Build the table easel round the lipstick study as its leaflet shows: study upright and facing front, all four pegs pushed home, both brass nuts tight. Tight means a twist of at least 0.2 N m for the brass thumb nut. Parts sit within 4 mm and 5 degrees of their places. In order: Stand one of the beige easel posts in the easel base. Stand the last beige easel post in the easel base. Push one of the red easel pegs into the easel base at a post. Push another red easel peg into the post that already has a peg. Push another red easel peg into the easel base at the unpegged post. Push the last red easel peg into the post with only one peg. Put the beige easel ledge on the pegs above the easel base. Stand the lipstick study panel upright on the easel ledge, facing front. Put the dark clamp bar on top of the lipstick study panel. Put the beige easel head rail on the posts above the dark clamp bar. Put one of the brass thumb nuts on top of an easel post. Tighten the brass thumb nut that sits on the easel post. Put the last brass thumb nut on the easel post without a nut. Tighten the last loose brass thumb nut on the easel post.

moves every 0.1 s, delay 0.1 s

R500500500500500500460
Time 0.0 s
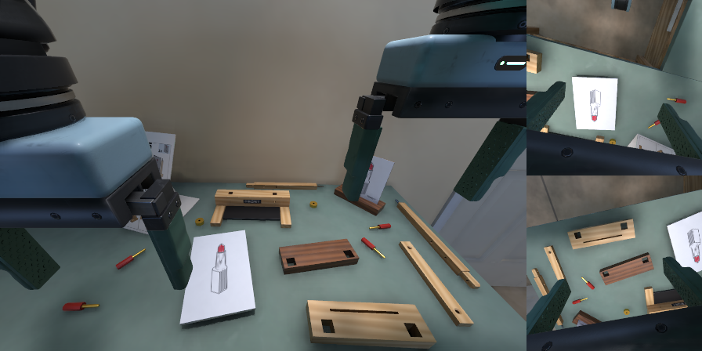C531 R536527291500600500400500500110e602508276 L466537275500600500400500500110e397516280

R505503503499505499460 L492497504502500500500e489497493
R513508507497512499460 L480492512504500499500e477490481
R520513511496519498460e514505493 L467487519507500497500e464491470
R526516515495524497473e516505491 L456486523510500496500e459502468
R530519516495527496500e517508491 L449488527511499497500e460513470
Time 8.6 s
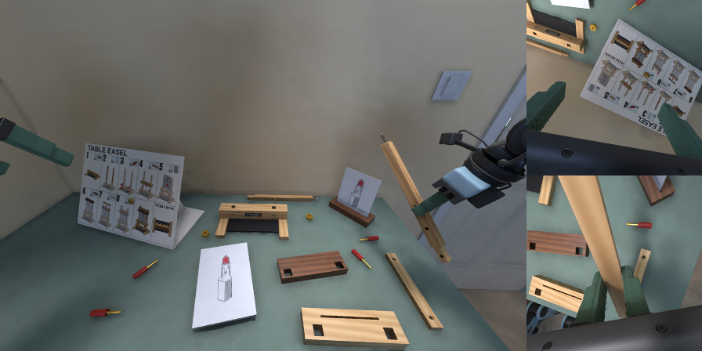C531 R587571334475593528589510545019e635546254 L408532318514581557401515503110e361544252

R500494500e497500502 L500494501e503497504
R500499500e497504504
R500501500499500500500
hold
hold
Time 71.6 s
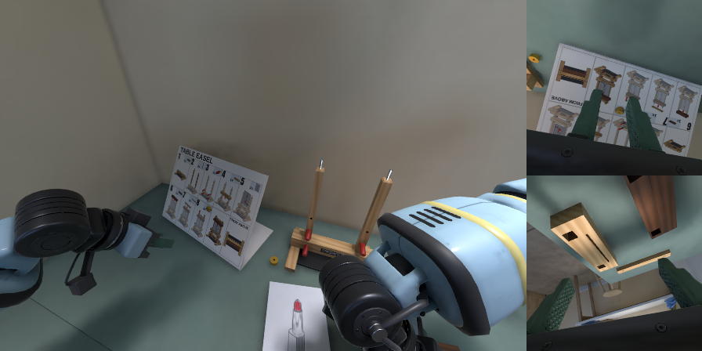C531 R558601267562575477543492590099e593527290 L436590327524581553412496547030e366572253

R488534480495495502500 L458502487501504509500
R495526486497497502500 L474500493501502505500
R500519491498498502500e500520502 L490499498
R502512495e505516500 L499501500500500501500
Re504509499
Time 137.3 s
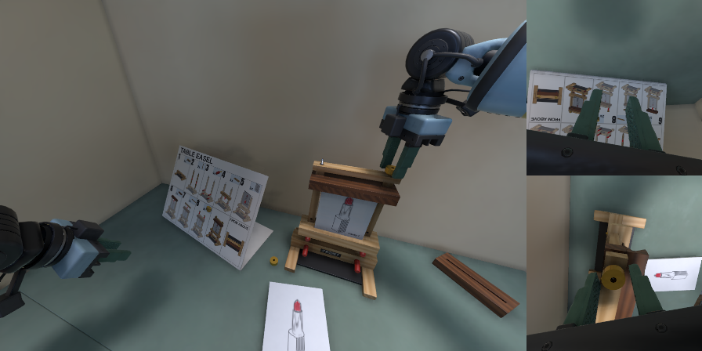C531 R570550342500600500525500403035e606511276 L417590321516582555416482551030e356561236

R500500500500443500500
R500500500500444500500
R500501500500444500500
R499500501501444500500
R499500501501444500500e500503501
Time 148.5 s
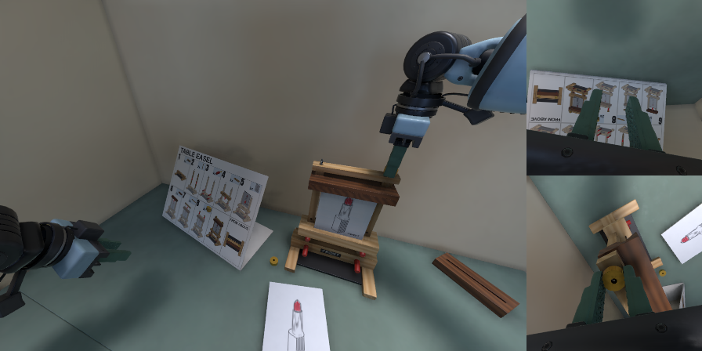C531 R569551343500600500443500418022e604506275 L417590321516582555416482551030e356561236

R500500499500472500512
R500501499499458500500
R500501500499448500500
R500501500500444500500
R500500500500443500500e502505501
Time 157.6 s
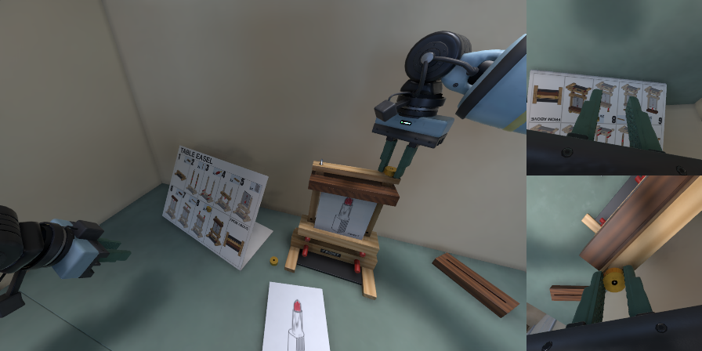C531 R569551343499600500459500591023e608518279 L417590321516582555416482551030e356561236

R501500499499554500500
R500500499499554500500e499494498
R500500500499554500500
R500500500499553500500
R500500500499553500500
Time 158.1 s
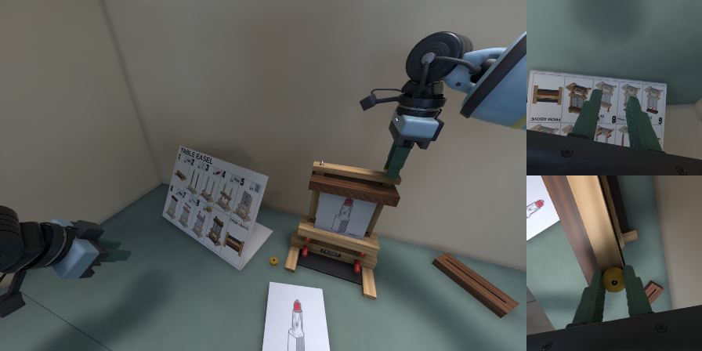C531 R570551343499600501557500582022e608516278 L417590321516582555416482551030e356561236

R500500499499554500500e498493498
R500500499499554500500
R500500499499554500500
R500500500499554500500
R500500500499552500500e497493498
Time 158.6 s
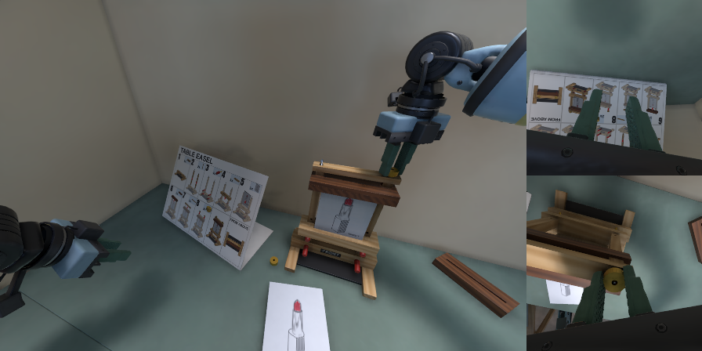C531 R570551342500600501600500493022e607513277 L417590321516582555416482551030e356561236

R500500499499542500500
R500500499499531500500
R499500500499526500500
R499499500499526500500
R499499500499526500500
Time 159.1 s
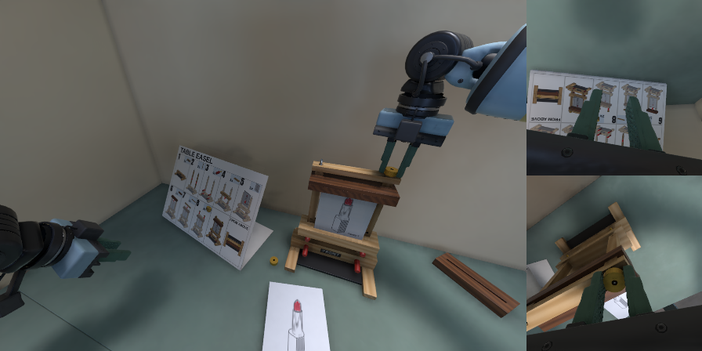C531 R570551342500600501576500435022e606511276 L417590321516582555416482551030e356561236

R500499500500526501500
R500499500500525500500
R499499500499525500500
R499499500500526500500e497494499
R499499500500525500500
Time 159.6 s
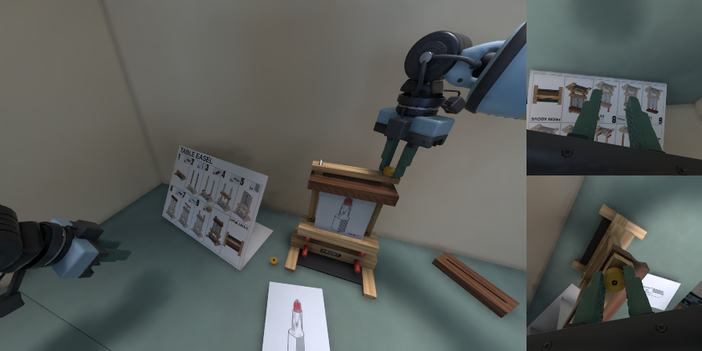C531 R569551343500600500536500407022e606510276 L417590321516582555416482551030e356561236

R499499500500519500500
R500500500500499500500
hold
hold
hold
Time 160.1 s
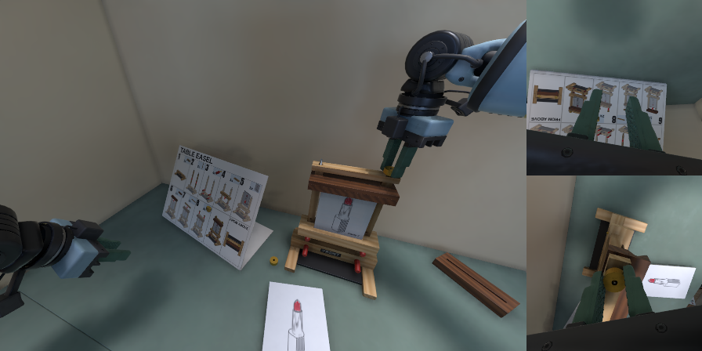C531 R570550343500600500517500402022e606509275 L417589321516582555416482551030e356561236

hold
R499500500500503500500
R499500500500508500500
R499500500500513500500
R499500500500516500500
R499500500500515500500
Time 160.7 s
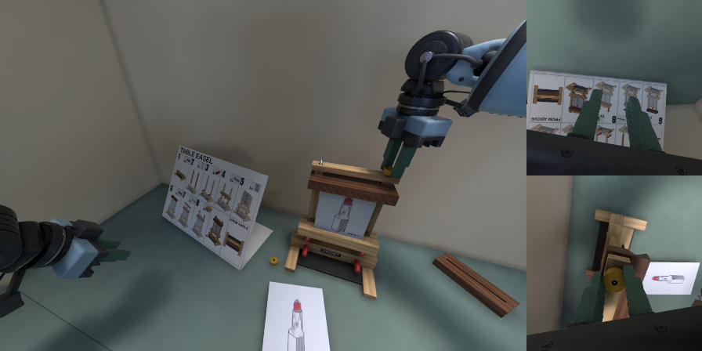C531 R570550342500600500505500400023e606508275 L417589321516582555416482551030e356561236

R499500500500512500500
R499501501500507500500
hold
hold
R500500500500500500500
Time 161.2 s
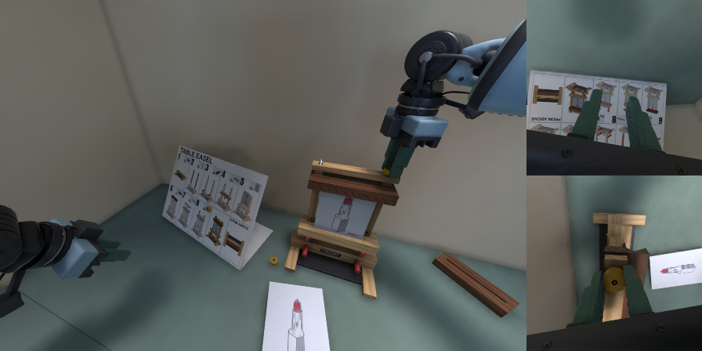C531 R570550342500600500493500400023e605508275 L417589321516582555416482551030e356561236

hold
hold
hold
R499500500500500500519 L500500500500500500524
hold
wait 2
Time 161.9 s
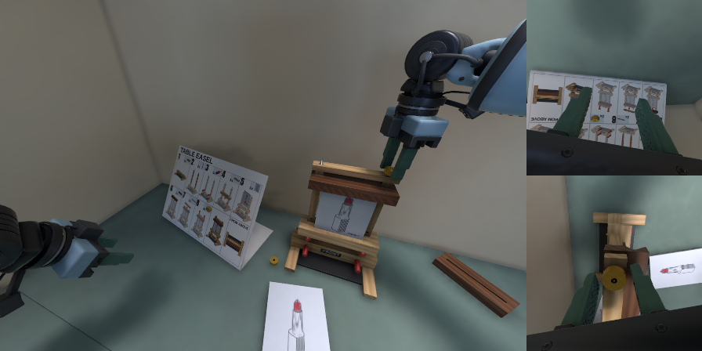C531 R569550342500600501493501400042e606508275 L417589321516582555416482551054e356561236

L501501500
R500494500500502500500 L511505501497499497500
R500485500 L525511501493497494500
R502478499501499501500 L539516503491495491500
R505474496502497502500 L547518504489494490500
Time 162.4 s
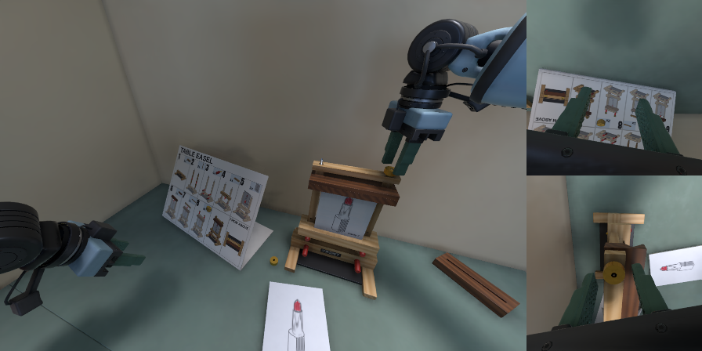C531 R570545342499600501492501400042e605506275 L428594322521585549413494548054e361569245

R511472489505494503500 L552517503486493490500
R517473482507489504500 L554514503485492491500
R522478475510486504500 L556513503485491492500
R524484471513484505500e544519466 L558514504485489494500
R522491472515483504500e543530469 L557515505485488496500
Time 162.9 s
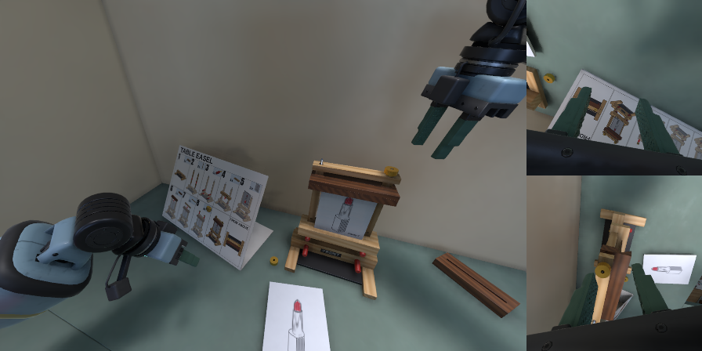C531 R578532333492599514510515402042e615505265 L454602324529591530407518533054e378581264

R517497475516484503500e537534471 L555515506485488497500
R510501479516487502500e529532475 L551513508485486499500
R507504484514489500500e522527478 L548511510486484501500
R504503491508493500500e512516487 L547510513487483504500
L546512515487481506500
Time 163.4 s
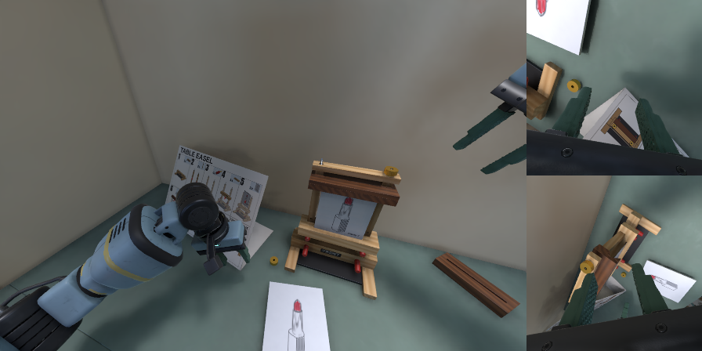C531 R585532321482591538533542415042e634522249 L483609328525596510403525500054e407586282

L542514518489479508500
L535516521492479510500
R500500500500500500500 L528518521496482510500
L522521520498485509500
L513520516500490507500
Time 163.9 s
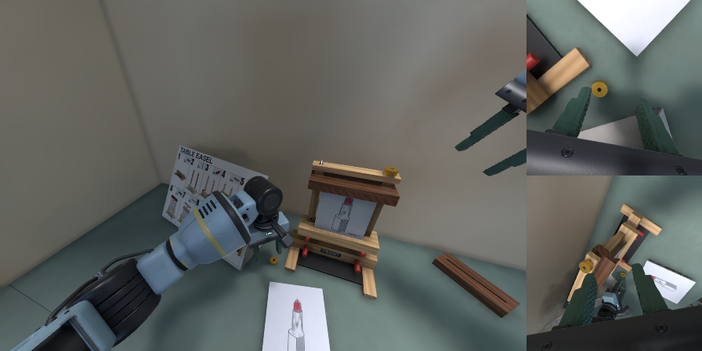C531 R585532321482591538533542416042e635523248 L504619339504600499409504460054e444579291

L506518511501494505500
L502512506
hold
hold
hold
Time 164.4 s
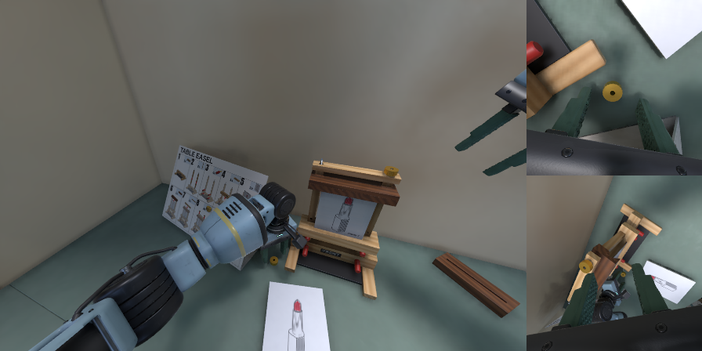C531 R585532321482591538533542416042e635523248 L506624342500600500411500455054e450577290

L500506502500500500486
L501512503
L501515502
L500516502
L500514501
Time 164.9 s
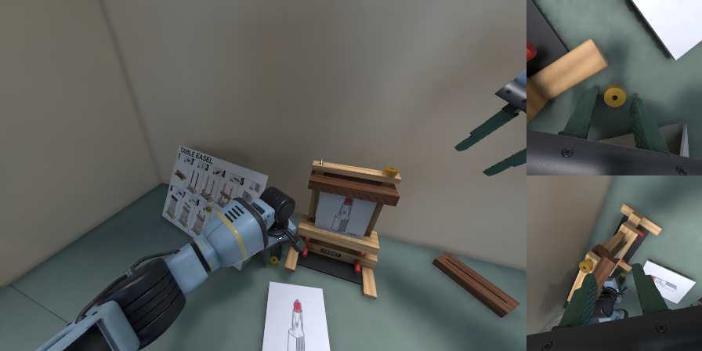C531 R585532321482591538533542416042e635523248 L507630343500600500411500455040e452579289

L500509500
L500505500
hold
hold
L500499500
Le497497502
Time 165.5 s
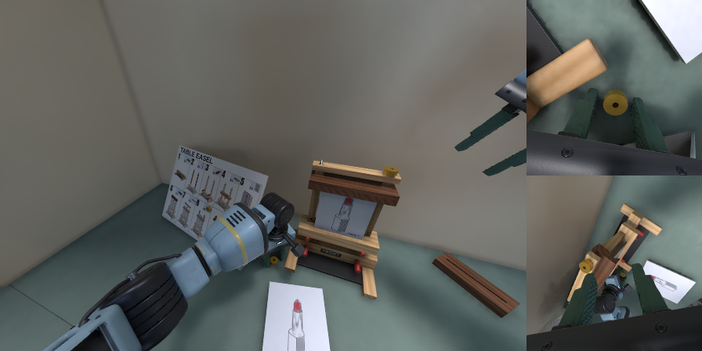C531 R585532321482591538533542416042e635523248 L507633343500600500411500455040e452580289

hold
L500500500500500500460
hold
hold
hold
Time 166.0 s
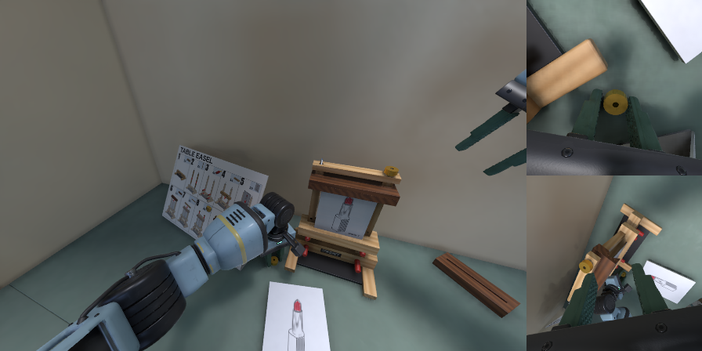C531 R585532321482591538533542416042e635523248 L507633343500600500411500455025e451579289

hold
hold
L498495498
L497485496498499501500
L493474491494500502500
L489466483490501503500
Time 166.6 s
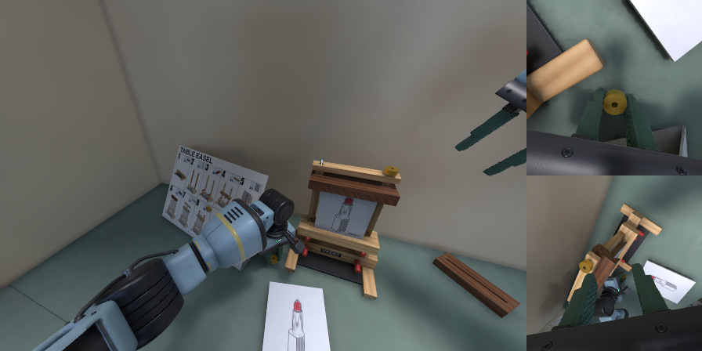C531 R585532321482591538533542416042e635523248 L506628342499600498411498454024e450578290

L487459478487502504500e492481508
L487453474483504505500e494467512
L488448474482508505500e496457513
L491446476483512504500e498446513
L495450482488515503500e499447508
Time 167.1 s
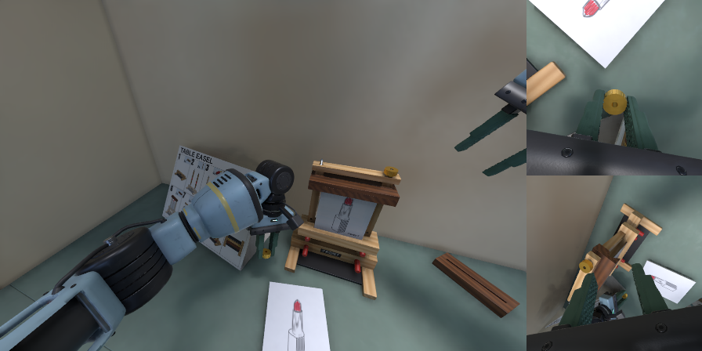C531 R585532321482591538533542416042e635523248 L499601328488594469407478470024e446559296

L498459490496518501500e500457504
L499476495505519498500e491472503
L498493499513517495500e476478503
L495506501516513494500e466481501
L492513501517508495500e466490500
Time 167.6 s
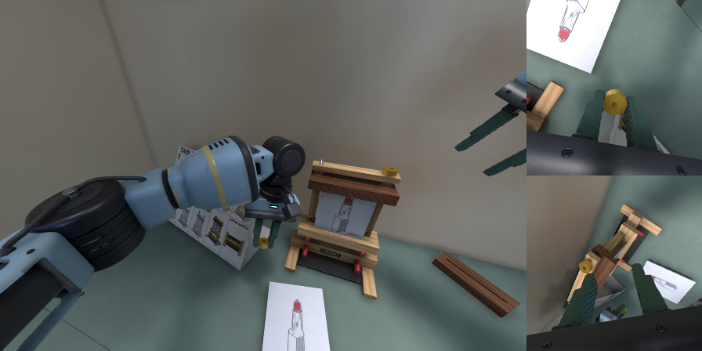C531 R585532321481591538533542416042e635523248 L497591325484598487401483498024e437542298

L493512501513503496500e473499499
L497507500506501498500
hold
hold
hold
